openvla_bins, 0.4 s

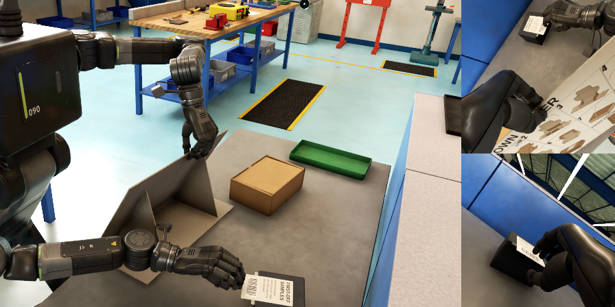R 4 290 949, 66 71 26, 74 -54 -39, 28, tips 15 26 124, 21 69 126, 4 68 126, -12 69 122, -27 70 109. L -107 3 1106, -31 73 61, -70 -61 38, 0, tips 15 -37 123, 21 -49 125, 4 -49 124, -13 -47 122, -27 -48 109. Base. Camera 776, 8 -88 -46

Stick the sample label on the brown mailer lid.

155 131 125 128 128 128 75 128 128 128 128 128 128 128 128 128 128 128 128 128 128 128 128 128 128 128 128 128 0 128 128 128 128 128 128 128 128 128 128 128 128 128 128 128 128 128 128
